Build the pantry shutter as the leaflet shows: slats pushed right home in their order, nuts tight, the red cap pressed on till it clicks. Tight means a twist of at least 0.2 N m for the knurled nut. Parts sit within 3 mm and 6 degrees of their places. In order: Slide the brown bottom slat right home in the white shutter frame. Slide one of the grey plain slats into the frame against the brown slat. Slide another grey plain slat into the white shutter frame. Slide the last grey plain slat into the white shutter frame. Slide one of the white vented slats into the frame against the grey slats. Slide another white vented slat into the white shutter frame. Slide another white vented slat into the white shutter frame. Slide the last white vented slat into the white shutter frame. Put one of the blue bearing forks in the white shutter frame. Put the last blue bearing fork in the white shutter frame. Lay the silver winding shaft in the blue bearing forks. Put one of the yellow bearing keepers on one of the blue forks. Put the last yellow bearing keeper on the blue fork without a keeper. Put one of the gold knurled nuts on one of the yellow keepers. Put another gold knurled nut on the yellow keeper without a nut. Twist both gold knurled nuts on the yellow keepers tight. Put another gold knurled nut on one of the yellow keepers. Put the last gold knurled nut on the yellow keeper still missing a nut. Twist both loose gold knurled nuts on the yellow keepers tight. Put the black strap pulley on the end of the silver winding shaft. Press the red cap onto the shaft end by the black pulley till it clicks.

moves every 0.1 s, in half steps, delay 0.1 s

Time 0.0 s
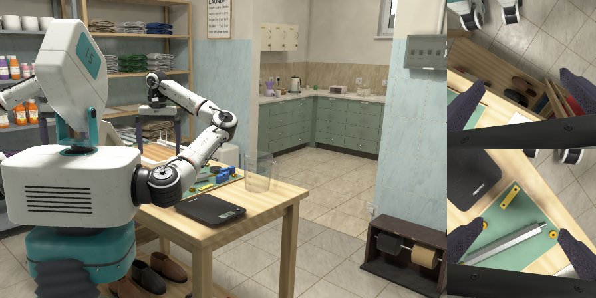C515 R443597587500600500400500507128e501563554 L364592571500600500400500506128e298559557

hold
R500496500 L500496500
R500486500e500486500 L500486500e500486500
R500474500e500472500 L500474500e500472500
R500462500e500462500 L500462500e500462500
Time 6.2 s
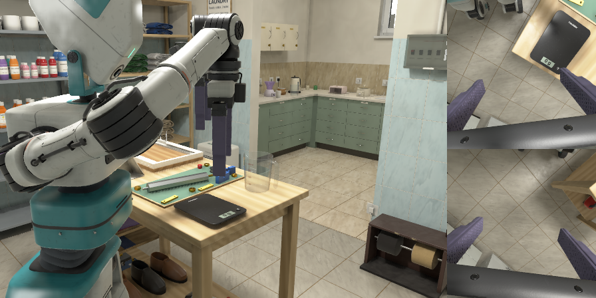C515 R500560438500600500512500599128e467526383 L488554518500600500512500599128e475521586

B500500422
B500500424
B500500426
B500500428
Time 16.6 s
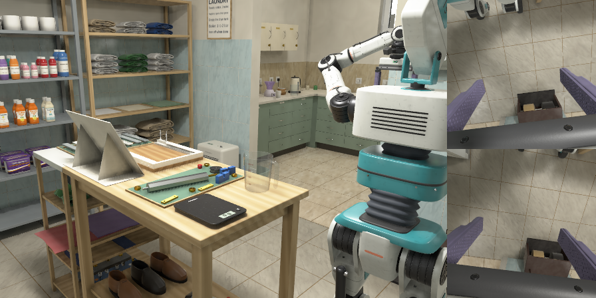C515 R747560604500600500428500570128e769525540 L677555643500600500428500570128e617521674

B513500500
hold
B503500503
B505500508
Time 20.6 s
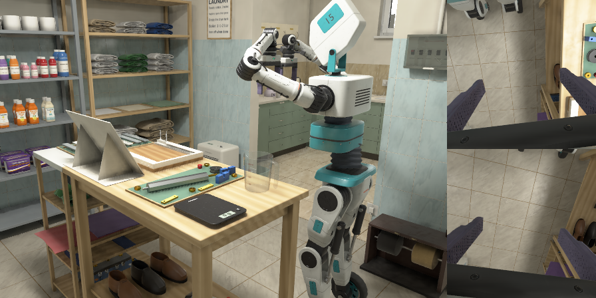C515 R586559786500600500436500423128e647525814 L554555712500600500437500423128e527522651

B511500516
R502500502 L500500502 B506500510
hold
hold
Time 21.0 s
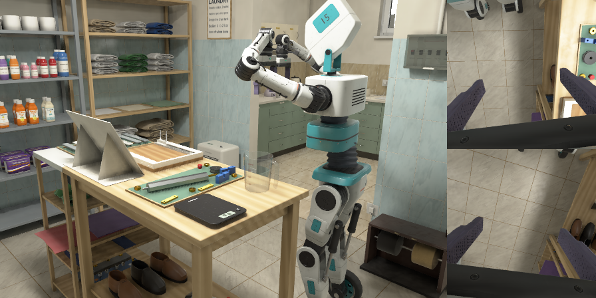C515 R581560786500600500439500421128e641525816 L550555711500600500439500421128e526522649

hold
L500500500
hold
hold
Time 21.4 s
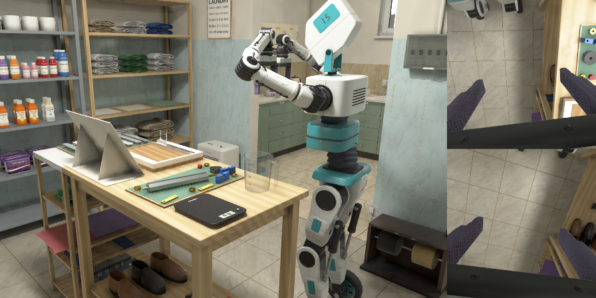C515 R581559786500600500439500421128e641526816 L551555711500600500439500421128e526521649

L500502498
L495512493e502500484
L490524483e504500465
L482540470e506504445
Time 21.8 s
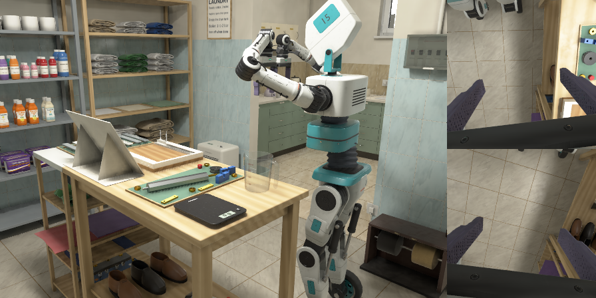C515 R581560786500600500439500421128e641526816 L550556710500600500439500421128e526522648

L477554460e508510431
L472566453e508524427
L470574447e504544427
L467578445e504556429
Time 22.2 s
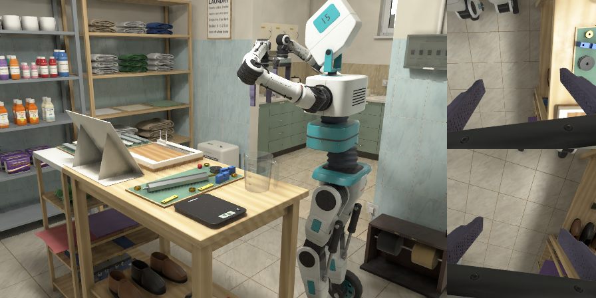C515 R581559786500600500439500421128e641526817 L545569701500600500439500421128e527524634

L467576445e510554432
L472568449
L477558458
L480546468
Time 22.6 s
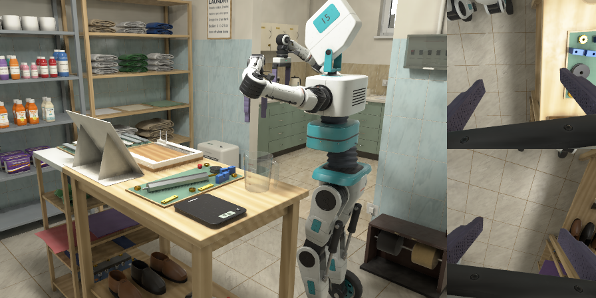C515 R581559786500600500439500421128e641526817 L539585690501600500439501421128e529536619

L485530478
L493516489
hold
hold
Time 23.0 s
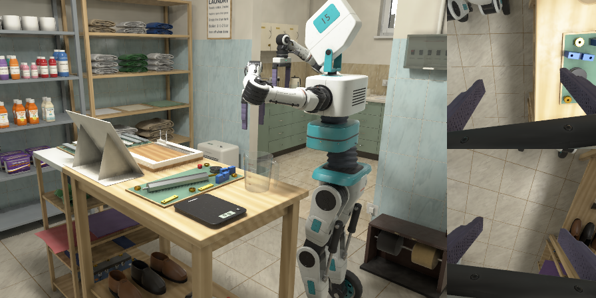C515 R581559786500600500439500421128e641526817 L536591686500600500439500421128e532542613

hold
B500500505
B500500519
B500500537
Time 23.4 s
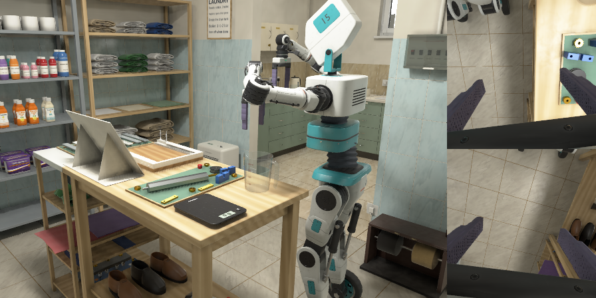C515 R579559785500600500441500419128e638526816 L536591683500600500441500419128e533542610

R498500496 L500500498 B500500550
B500500554
L502500498 B500500549
B500500535
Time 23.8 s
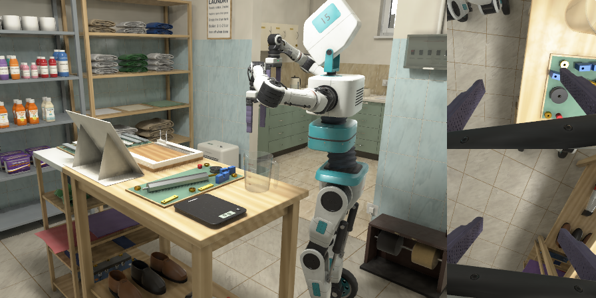C515 R567559775500600500452500412128e624526815 L539591669500600500453500412128e544542598

B500500516
R502500504 L498500504 B503500502
B508500496
L498500502 B515500495
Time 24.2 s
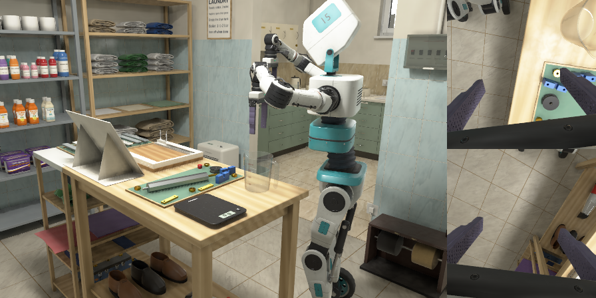C515 R563559773500600500456500410128e615526814 L539591665500600500456500410128e549542593

B522500494
B528500492
B534500490
B539499489
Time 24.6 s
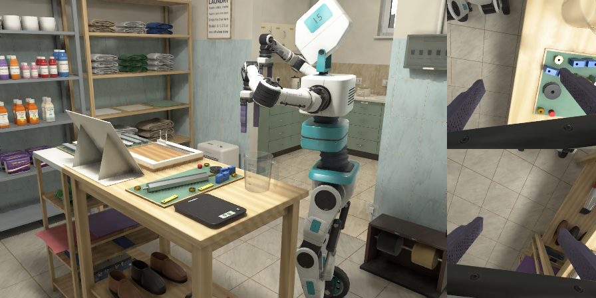C515 R554559780500600500454500411128e608526820 L528591673500600500454500411128e536542600

B545499488
B550499486
B554500484
B558499483
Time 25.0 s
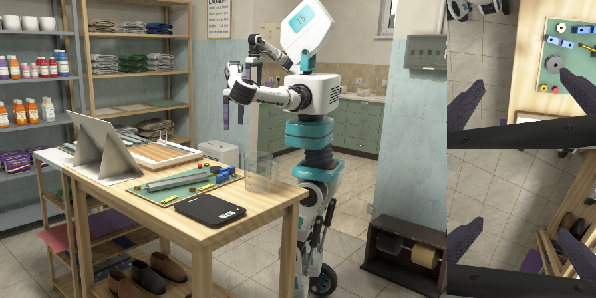C515 R539559793500600500450500413128e594526831 L508591688500600500451500413128e513542615

B562499482
B565499481
B567499481
B569499480
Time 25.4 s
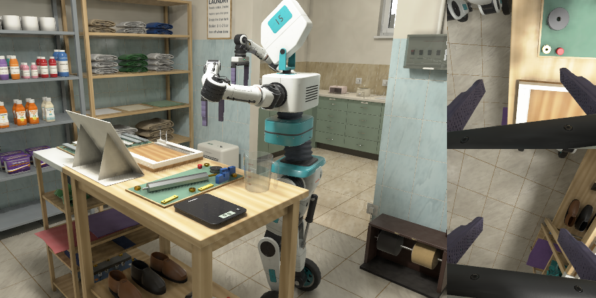C515 R522559810500600500446500416128e581526843 L485591706500600500446500416128e491542630

B571499479
B572498479
B572498480
B572499480
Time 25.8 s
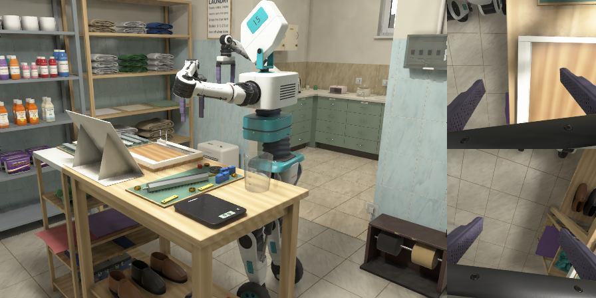C515 R499559834500600500440500420128e559526865 L455591733500600500440500420128e452542660

B571499479
B570499479
B568499481
B565499482
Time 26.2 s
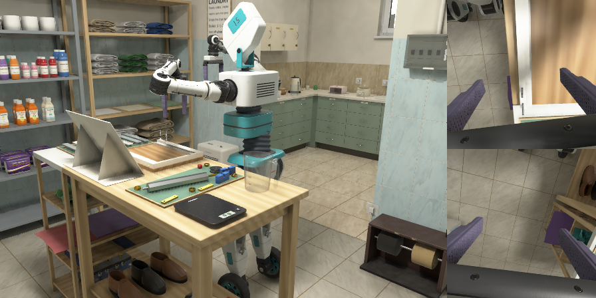C515 R481559857500600500435500424128e542526885 L431591759500600500436500424128e423542686

B561499482
B558499483
B554499484
R500500500 B550499486
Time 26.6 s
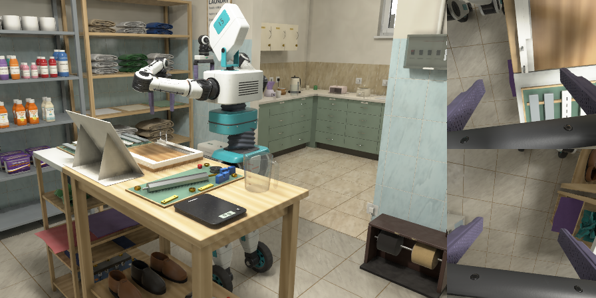C515 R468559875500600500432500427128e532526897 L413591779500600500432500427128e405542704

B544499487
B539500489
B533500490
B527500492
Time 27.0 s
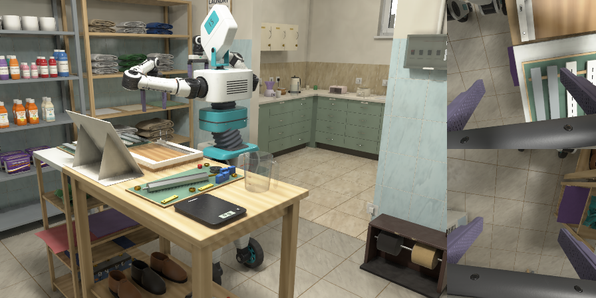C515 R458560890500600500429500429128e522526911 L400591796500600500429500429128e388542723

B521500494
B515500496
B509500498
hold
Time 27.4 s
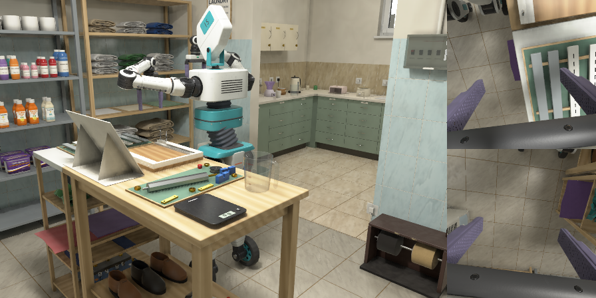C515 R454560897500600500428500431128e518526917 L394591804500600500428500430128e380542732

B500500504
B499500510
B500500516
B501500521
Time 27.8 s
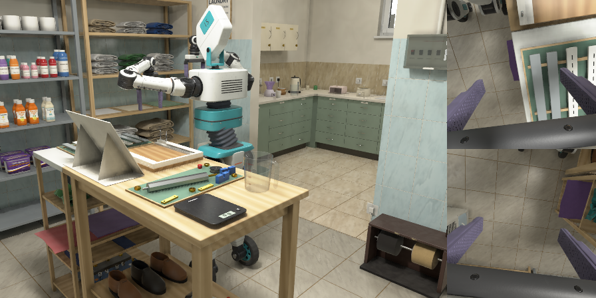C515 R452559896500600500429500429128e516526918 L394591802500600500430500429128e380542731

R498500500 B501500527
L500500498 B500500532
B500500537
R500500498 B500500542
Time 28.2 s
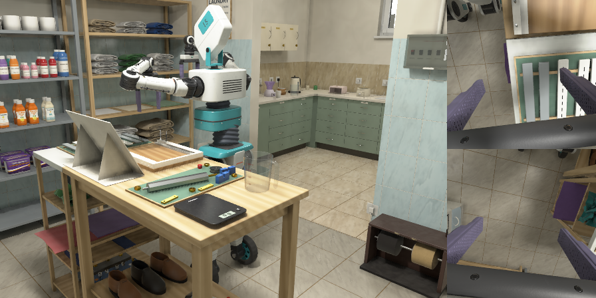C515 R442559890500600500437500422128e502526919 L394591791500600500437500422128e388542718

B500500548
B500500553
B500500557
B500500560
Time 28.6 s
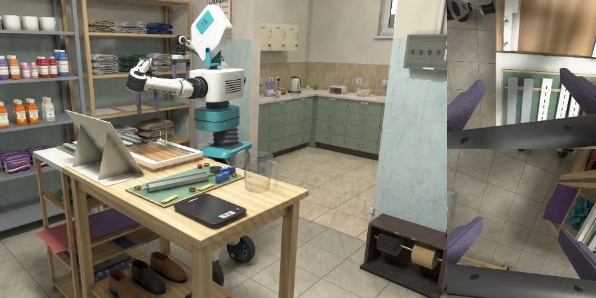C515 R428559880500600500450500413128e483526918 L396591774500600500450500413128e402542701

B500500564
B500500568
B500500572
R500500498 L502500498 B500500575
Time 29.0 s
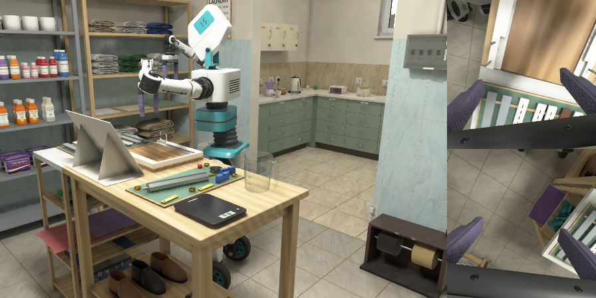C515 R412560863500600500469500405128e459526911 L403591753500600500469500405128e424542683

B500500577
B500500579
B500500581
B500500583
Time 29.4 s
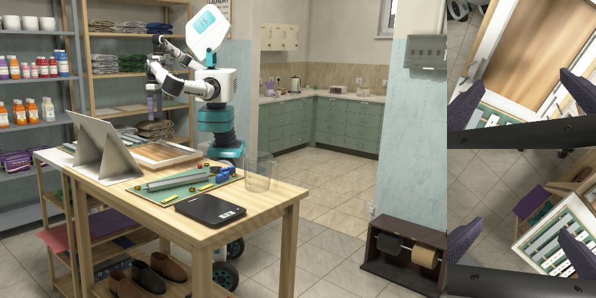C515 R399560840500600500493500400128e432526898 L417591731500600500493500400128e454542668

B500500584
B500500585
B500500585
B500500585
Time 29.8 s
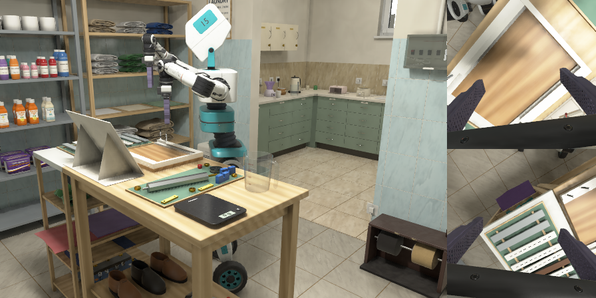C515 R392560812500600500519500402128e409526877 L437591712500600500519500402128e489542660

B500500584
B500500584
B500500583
B500500581
